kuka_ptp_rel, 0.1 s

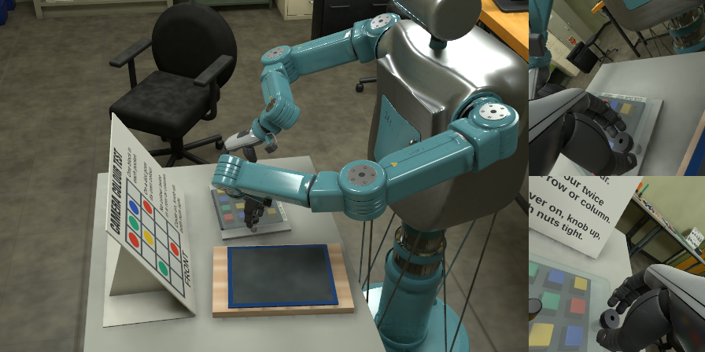R joints 70 31 -78 112 31 -108 104, 496 -157 54, 1 -1 -100, 82 -57 2, 33, tips 15 23 124, 24 71 126, 6 70 125. L joints 84 11 -85 53 115 -82 -89, 511 31 54, 0 0 -100, 60 80 1, 32, tips 15 -23 125, 24 -70 125, 7 -71 126. Torso joints 301. Base. Camera 837 1112 1024, -25 -76 -60, -95 30 2

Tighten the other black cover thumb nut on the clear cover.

R: PTP_REL {A1 1.48, A2 3.94, A3 -1.63, A4 1.92, A5 1.28, A6 8.74, A7 -8.10}
R: GRIP(32.8)
L: PTP_REL {A1 0.88, A2 4.21, A3 -2.59, A4 7.73, A5 -1.97, A6 8.70, A7 12.50}
L: GRIP(32.4)
